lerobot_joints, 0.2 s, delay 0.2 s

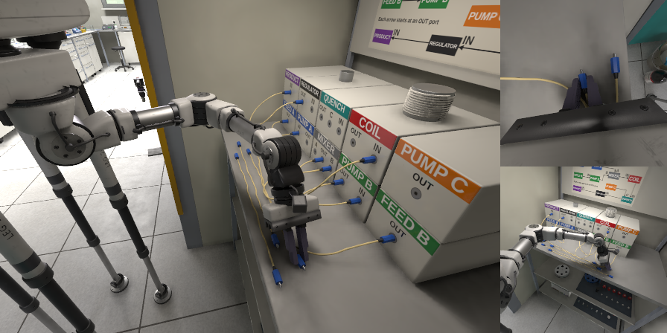R joints -58 88 88 103 -95 -61 13, 807 -37 18, 30 -44 -85, -82 -57 0, 14. Torso joints 625. Base. Camera 787 -355 454, -22 80 -56, 97 26 0
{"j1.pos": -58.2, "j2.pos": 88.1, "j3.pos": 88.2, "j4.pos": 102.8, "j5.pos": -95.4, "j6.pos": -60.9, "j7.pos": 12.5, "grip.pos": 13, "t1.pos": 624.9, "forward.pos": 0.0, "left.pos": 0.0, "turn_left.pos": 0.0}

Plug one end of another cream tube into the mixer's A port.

{"j1.pos": -58.5, "j2.pos": 89.0, "j3.pos": 87.0, "j4.pos": 103.7, "j5.pos": -95.8, "j6.pos": -61.7, "j7.pos": 10.9, "grip.pos": 0, "t1.pos": 624.8, "forward.pos": 0.2, "left.pos": 0.1, "turn_left.pos": 0.0}
